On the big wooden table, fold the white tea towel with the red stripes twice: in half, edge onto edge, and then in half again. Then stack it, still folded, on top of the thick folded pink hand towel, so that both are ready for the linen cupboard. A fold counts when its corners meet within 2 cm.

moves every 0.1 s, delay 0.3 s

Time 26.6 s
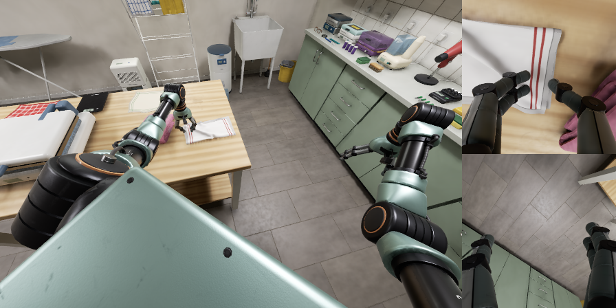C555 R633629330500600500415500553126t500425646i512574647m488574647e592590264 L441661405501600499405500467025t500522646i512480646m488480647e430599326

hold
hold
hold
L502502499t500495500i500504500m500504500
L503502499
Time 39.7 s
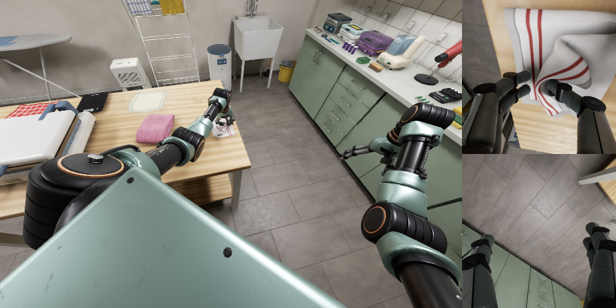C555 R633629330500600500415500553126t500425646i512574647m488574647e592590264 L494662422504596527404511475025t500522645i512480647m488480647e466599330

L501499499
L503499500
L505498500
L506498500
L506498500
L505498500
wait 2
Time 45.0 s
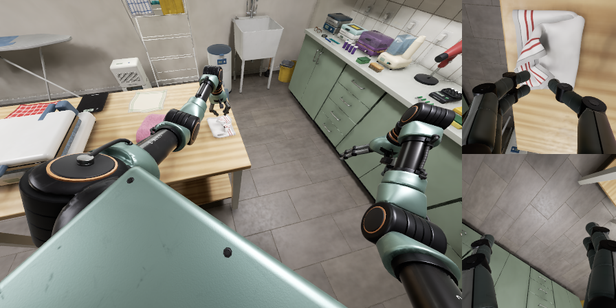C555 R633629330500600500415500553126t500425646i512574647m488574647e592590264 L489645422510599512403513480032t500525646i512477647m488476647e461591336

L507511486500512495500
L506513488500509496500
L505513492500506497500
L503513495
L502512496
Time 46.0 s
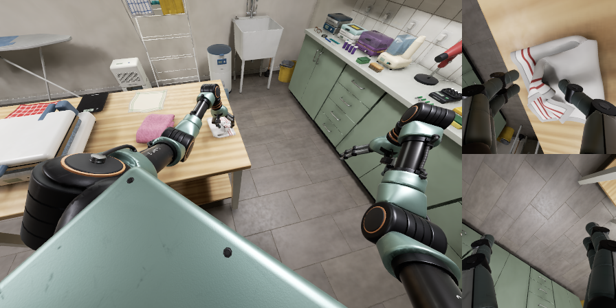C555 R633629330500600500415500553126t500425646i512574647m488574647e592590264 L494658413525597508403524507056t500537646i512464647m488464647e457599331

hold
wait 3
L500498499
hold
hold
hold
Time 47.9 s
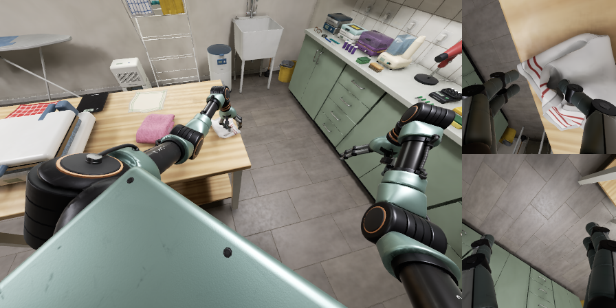C555 R633629330500600500415500553126t500425646i512574647m488574647e592590264 L507660412525597508403524508056t500537646i512464647m488464647e467597332

L516497498
L515496498
L511495498
L506487498
L500478499500499500500
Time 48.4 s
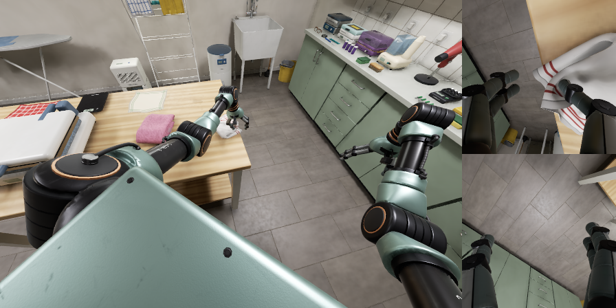C555 R633629330500600500415500553126t500425646i512574647m488574647e592590264 L516659412525597508403524508056t500537646i512464647m488464647e473593333

L489475504500496500500
L480477509500493500500
L470483513500490501500
L463489517500487502500
L463494516500486502500
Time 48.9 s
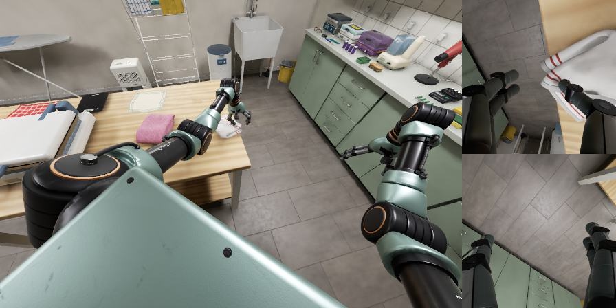C555 R633629330500600500415500553126t500425646i512574647m488574647e592590264 L515651414524597509403524504056t500537646i512464647m488464647e473593333

L467495514500488501500
L472495512500490501500
L477495510500491501500
L487497504
L496497500
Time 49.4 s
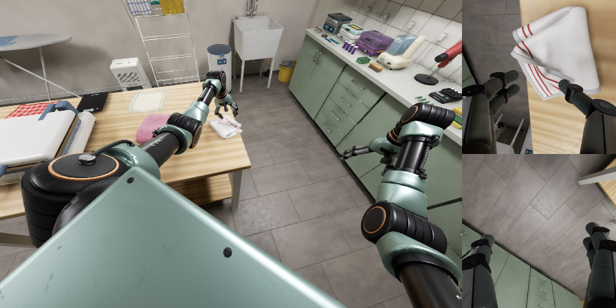C555 R633629330500600500415500553126t500425646i512574647m488574647e592590264 L496646423519597514404522481056t500537646i512464647m488464647e465589337

hold
hold
L495502497502490501500t500496500i500504500m500505500
L491506496503481502500t500488500i500512500m500512500
L489508496504479502500t500488500i500512500m500512500
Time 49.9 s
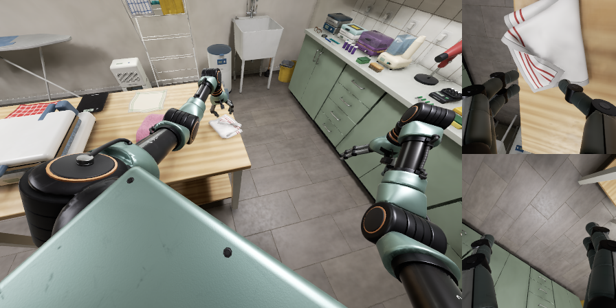C555 R633629330500600500415500553126t500425646i512574647m488574647e592590264 L492645426518597515405521476056t500537646i512464647m488464647e463586339

L490507497504479502500t500488500i500512500m500512500
L491508497504479502500t500497499i500502499m500503499
L491507498503479503500t500493498i500505499m500506498
L491508497503478503500t500498500i500501500m500502500
L492508497503479503500t500495499i500504499m500504499
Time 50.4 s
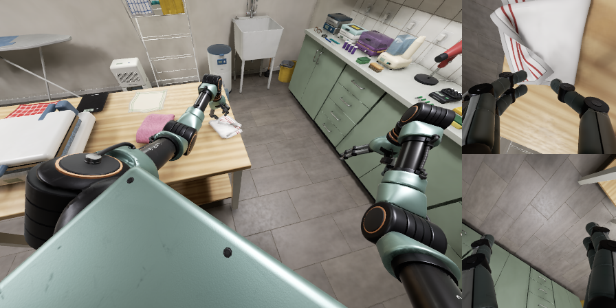C555 R633629330500600500415500553126t500425646i512574647m488574647e592590264 L487649425508597525418520446030t500524646i512477647m488477647e460595334

L492509498502479504500t500493498i500506499m500506499
L493511498502482503500t500500501i500500501m500501500
L495515498502489502500t500498500i500502500m500502500
L495518498t500504502i500498501m500497501
L496515498
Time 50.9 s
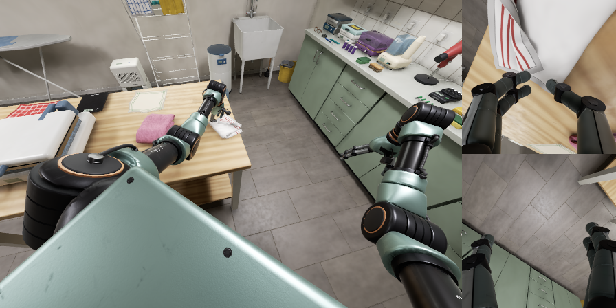C555 R633629330500600500415500553126t500425646i512574647m488574647e592590264 L482656425489595529447519418018t500517644i512481646m488483645e463598331

L498511498
L500506498
L500501498
L496500496t500502500
L492500495
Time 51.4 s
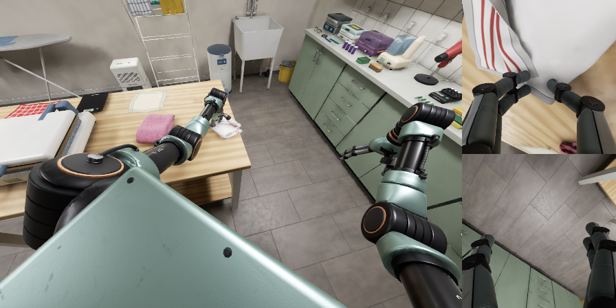C555 R633629330500600500415500553126t500425646i512574647m488574647e592590264 L480663425487595530449520416022t500520645i512480646m488480646e464598331

L488500493t500503500
L483500491t500503501
L481499491t500504501
L480499490
L483500491
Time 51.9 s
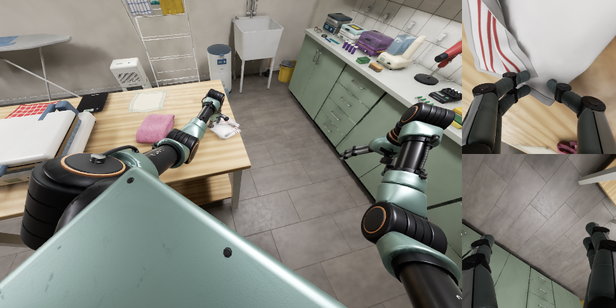C555 R633629330500600500415500553126t500425646i512574647m488574647e592590264 L476663423488595530449520416023t500520645i512480647m488480646e459602329

L488500493t500503501
L493500496
hold
hold
hold
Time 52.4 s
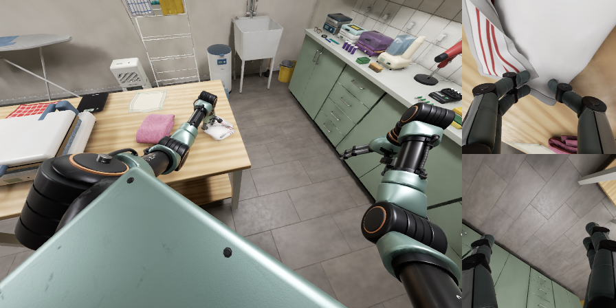C555 R633629330500600500415500553126t500425646i512574647m488574647e592590264 L468663420488595530449520416024t500521645i512480647m488480646e452605326

L500500499498500501500t500508501i500495500m500495500
L500500500497499502500t500518501i500487500m500486500
L501500501498499503500t500530500i500479500m500479500
L501500500498500502500t500539497i500474500m500474500
L501501499498500502500t500544494i500472500m500472500
L500502499t500539492i500479500m500479500
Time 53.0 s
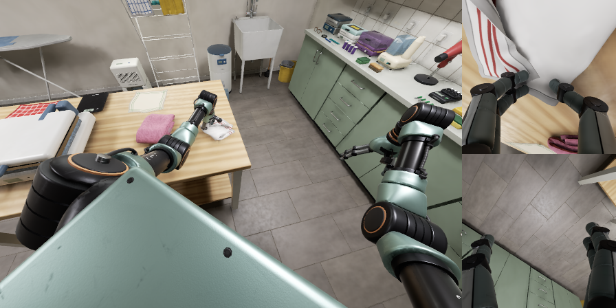C555 R633629330500600500415500553126t500425646i512574647m488574647e592590264 L468663420486595528449517415033t500526645i512475647m488476646e454604327

L501501500500500501500t500527493
L501500500500500502500t500513496
L501499500t500502500
L501498500500499501500t500494503
L501497500500499501500t500490505
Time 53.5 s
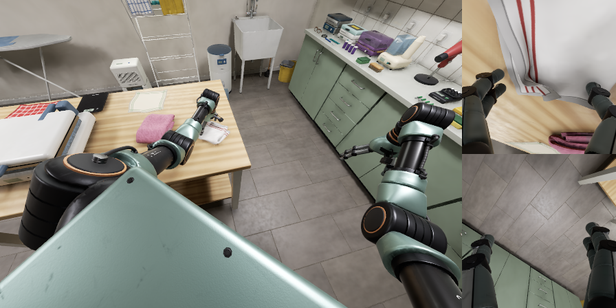C555 R633629330500600500415500553126t500425646i512574647m488574647e592590264 L469664421482595525449512415123t500581638i512441647m488441647e458601329

L502498500500500501500t500487505
L501499500500500502500t500485505
L501499501t500485504
L501499501500500501500t500486503
L501500501500500501500t500488502
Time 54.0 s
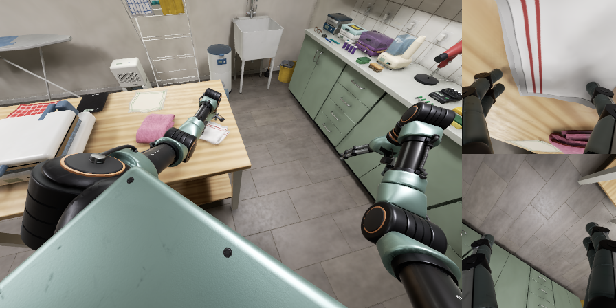C555 R633629330500600500415500553126t500425646i512574647m488574647e592590264 L470664421479595524449510414116t500573642i512441647m488441647e460599331

L501500500501500501500
L502500500501500501500t500493501
hold
L501500500501500501500t500497501
L501499500
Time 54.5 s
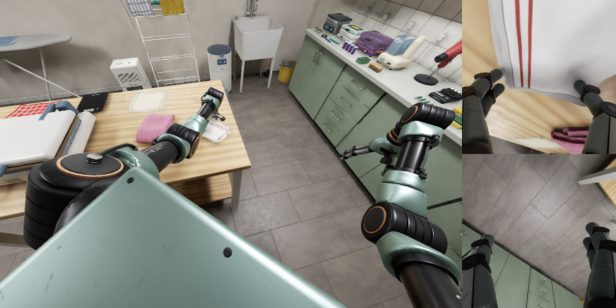C555 R633629330500600500415500553126t500425646i512574647m488574647e592590264 L470663423476594523449508414101t500559646i512441647m488441647e463596333

L501499501t500499500
L500500501501500501500t500500499
L500500500t500501500
L501499500t500501500
L501499500501500501500t500501500
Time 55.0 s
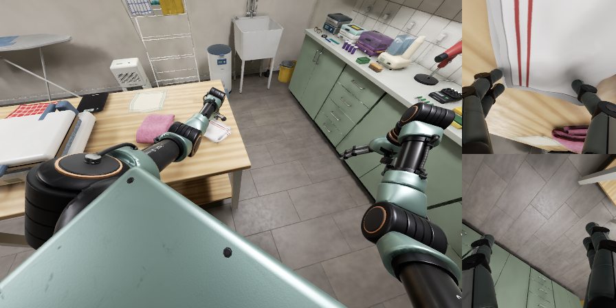C555 R633629330500600500415500553126t500425646i512574647m488574647e592590264 L471663424475594524449508414099t500557646i512441647m488441647e465595334

hold
Lt500501500
hold
hold
L499491498498502498500t500494500i500507500m500508500
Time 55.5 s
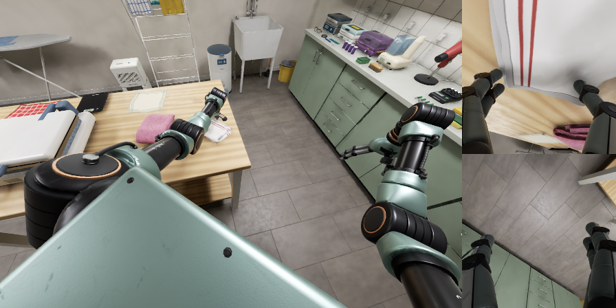C555 R633629330500600500415500553126t500425646i512574647m488574647e592590264 L471664424473593524449507414102t500560645i512441647m488441647e466593334

L499482497496505495500t500495500i500510500m500510500
L501475495495506494500m500504500
L504473491493508493500t500498500i500504500m500504500
L511475484492510492500i500502500
L517478478491510492500t500498500
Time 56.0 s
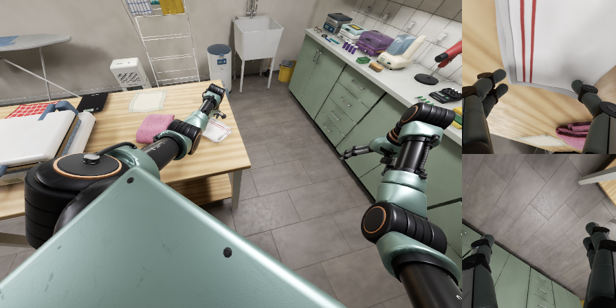C555 R633629330500600500415500553126t500425646i512574647m488574647e592590264 L471657423479596521444506417090t500556645i512449647m488448647e462594334

L519483475490510493500t500496500
L519486476490509493500t500498500m500501500
L517488479491508494500t500494500i500504500m500505500
L514490483493507495500t500499500i500501500m500501500
L508493489495504497500t500494500i500504500m500504500
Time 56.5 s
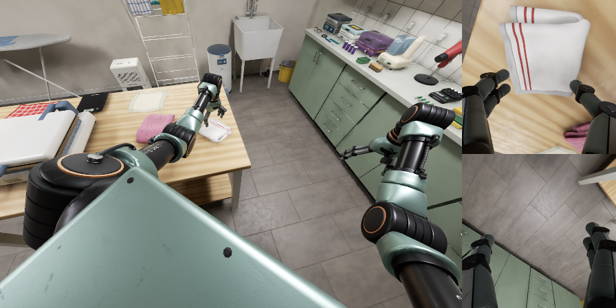C555 R633629330500600500415500553126t500425646i512574647m488574647e592590264 L480647413496600507431502428085t500552645i512450647m488450647e459597333

Lt500501500i500498500m500498500
Lt500501500
Lt500502500
L500500498500501500500t500496500i500504500m500504500
L504505494499507500500t500487500i500511500m500512500
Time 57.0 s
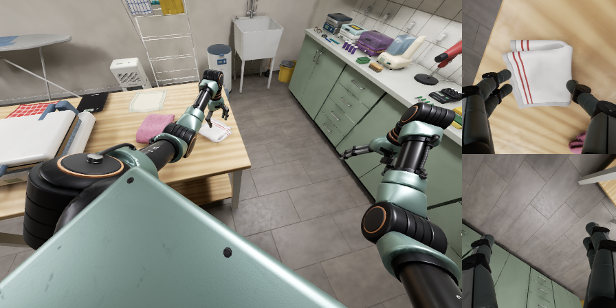C555 R633629330500600500415500553126t500425646i512574647m488574647e592590264 L484645408500600500426500433080t500549646i512452647m488453647e459596333

L507511489497513500500
L509513487496515500500t500491500i500511500m500510500
L509513487496516500500i500505500
L508514487496516500500t500499500i500501500m500501500
L507515489497515500500t500495499i500504499m500504499
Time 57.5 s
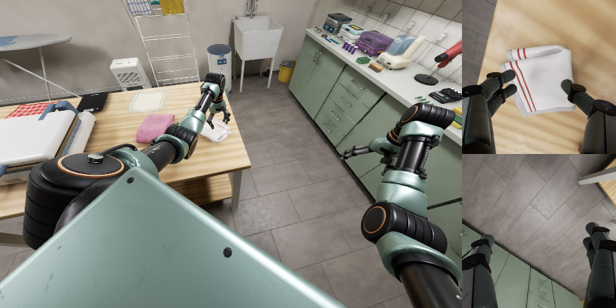C555 R633629330500600500415500553126t500425646i512574647m488574647e592590264 L487649405500600495416498446060t500538646i512461647m488462647e461598332

L506517491498511500500t500498500i500502500m500502500
L505518493499506500500t500495499i500505499m500505499
L502516495499502500500t500501500i500499500m500499500
L500513497i500499500
L500510498
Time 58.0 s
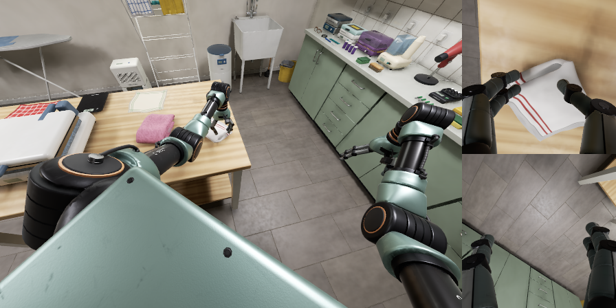C555 R633629330500600500415500553126t500425646i512574647m488574647e592590264 L491658400499600490406495466052t500535645i512466647m488466646e464599330

L500508498
hold
hold
hold
Lt500501501
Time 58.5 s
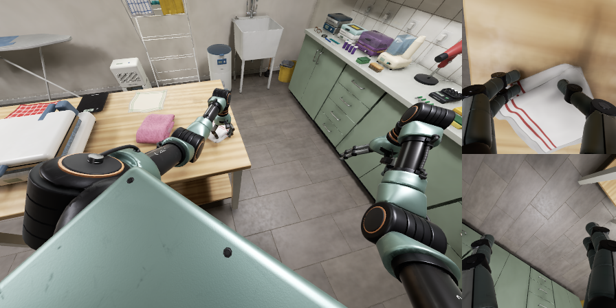C555 R633629330500600500415500553126t500425646i512574647m488574647e592590264 L491664400498599490406495467053t500535645i512465647m488466646e466599330

L499500498t500505501i500496500m500495501
L499500498500499500500t500512501i500490500m500487501
L498500497500497499500t500513500m500485501
L498501496500496499500t500512499m500486500
L498501495500495500500m500489500
L498501495500495500500m500491499
L498501496500496500500t500501500i500501500m500497500
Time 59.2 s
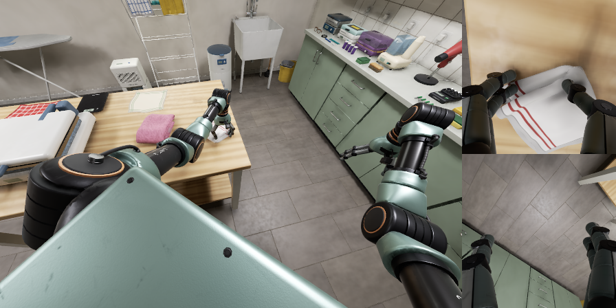C555 R633629330500600500415500553126t500425646i512574647m488574647e592590264 L491664399500600490407496464071t500546646i512457647m488458647e465600330

L498500496500496500500t500494500i500504500m500505500
L498500496500496500500t500488500i500507500m500510500
Lt500486500i500509500m500513500
Lt500489500
L499500498499500501500i500506500m500508500
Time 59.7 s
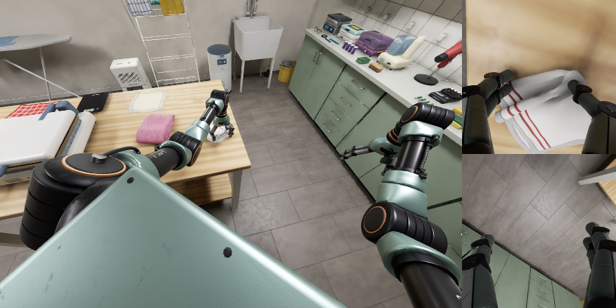C555 R633629330500600500415500553126t500425646i512574647m488574647e592590264 L490664398501600491410497458078t500550645i512457647m488452646e463602328

L499500498t500496500i500505500m500507500
hold
Li500503500
hold
Li500496500m500495501
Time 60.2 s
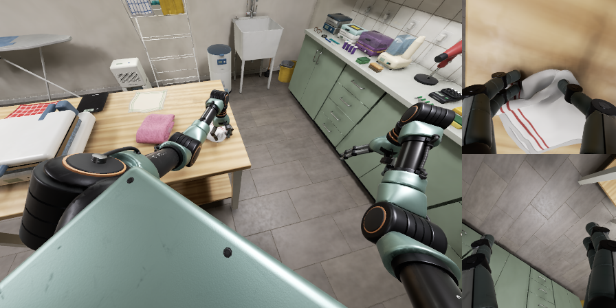C555 R633629330500600500415500553126t500425646i512574647m488574647e592590264 L490664398501600490410496456052t500535645i512467647m488466646e463602328

Li500492501m500492501
Li500492501m500492501
Li500492501m500492501
Li500493500m500492501
Li500494499m500492500
Li500495499m500492500
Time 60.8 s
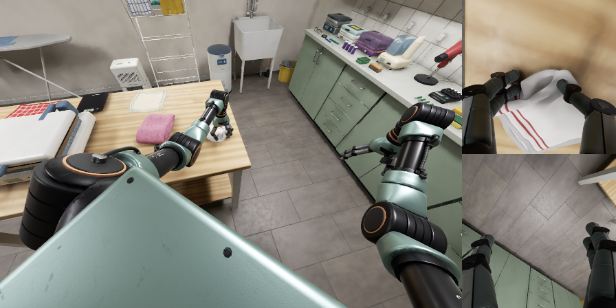C555 R633629330500600500415500553126t500425646i512574647m488574647e592590265 L490664398501600490410496456054t500534645i512462648m488463646e463602328

Li500495499m500492500
hold
hold
hold
Lt500508500i500506500m500504500
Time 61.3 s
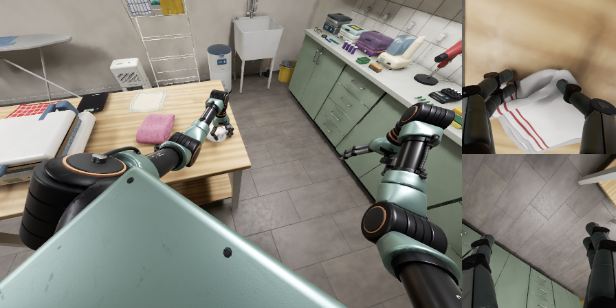C555 R633629330500600500415500553126t500425646i512574647m488574647e592590265 L490664398501600490410496456062t500534645i512454647m488457646e463602328

Lt500510500i500504500m500502500
hold
hold
Lm500501501
hold
hold
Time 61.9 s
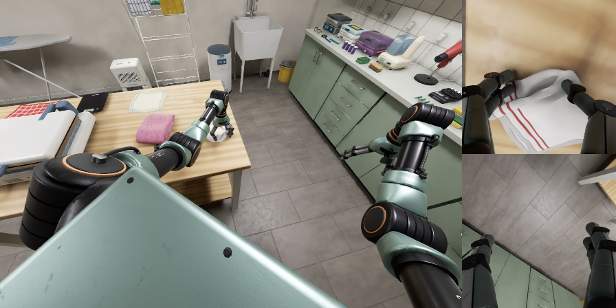C555 R633629330500600500415500553126t500425646i512574647m488574647e592590264 L490664398501600490410496456070t500543645i512456647m488456646e463602328

L499499498m500502501
L499498498
L499495498
L499491498
L500486498m500499500
L500484499
L500482499
L500481499
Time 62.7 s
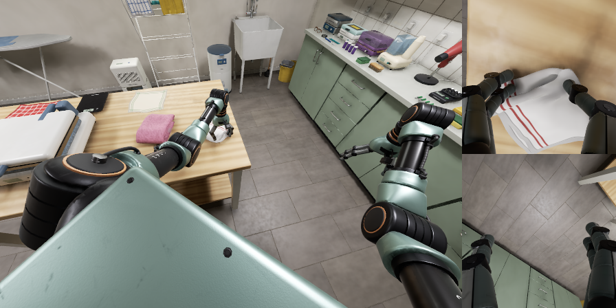C555 R633629330500600500415500553126t500425646i512574647m488574647e592590264 L490662397500600490410496456069t500544645i512456647m488458647e462602328

L500486499
hold
hold
hold
L501496504500489499500t500494500i500506500m500505499
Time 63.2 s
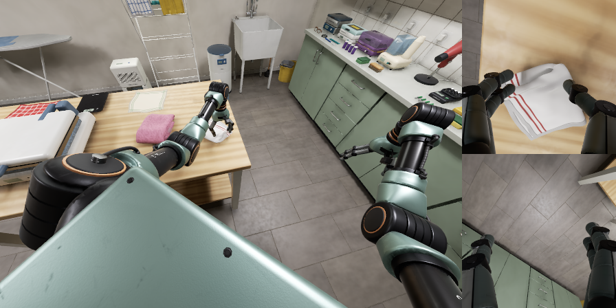C555 R633629330500600500415500553126t500425646i512574647m488574647e592590264 L490654398500600490410496456070t500544645i512456647m488457647e462602328

L503493510500478499500t500488500i500512500m500512499
L503493513501474499500t500488500i500512500
L503493512501474499500t500488500i500512500m500512500
L503493512501474499500t500489500i500512500m500512500
L504492512501474499500t500497500i500503500m500502500
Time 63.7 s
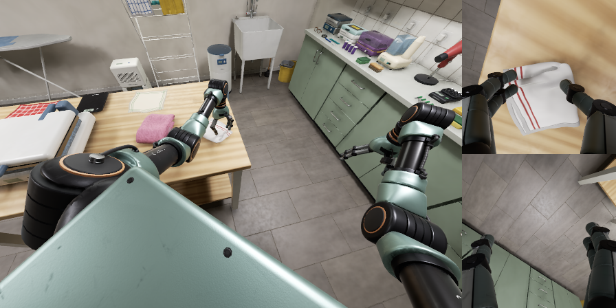C555 R633629330500600500415500553126t500425646i512574647m488574647e592590264 L491652402504600491425497434052t500534645i512465647m488466646e463598331

L504493512500475499500t500489497i500509498m500508498
L504493512501475499500t500499500i500501500m500501500
L504493512501474500500t500491498i500507499m500507499
L503493512501474500500t500501501i500501501m500501501
L504493511501474499500t500496499i500504499m500503499
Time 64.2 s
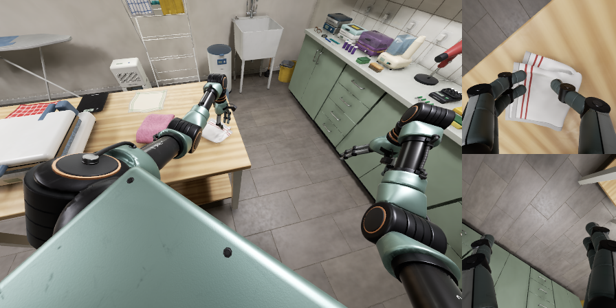C555 R633629330500600500415500553126t500425646i512574647m488574647e592590264 L493649409509599495465499406028t500522644i512477646m488476645e465592335

L503493510501476499500t500503502i500499501m500500501
L502495506501486500500t500503501
Lt500503501m500499501
L500498498501499500500
hold
